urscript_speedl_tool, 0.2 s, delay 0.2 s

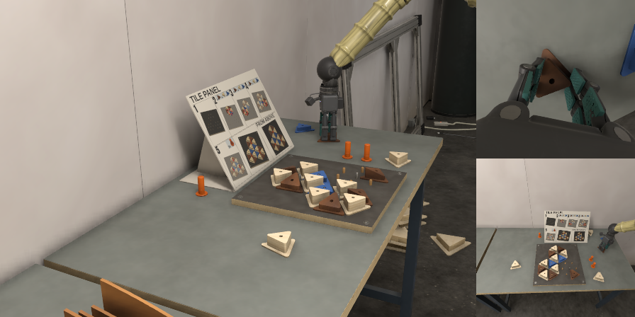R 306 602 1837, 1 100 -1, 3 1 100, 47. Base. Camera 625, -1 35 94, 100 3 0

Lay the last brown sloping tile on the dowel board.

speedl(in_tool([-0.002, -0.002, -0.056, 0.00, 0.00, 0.04]), a=5)
rq_move(177)
set_base([0.000, 0.000, 0.00])
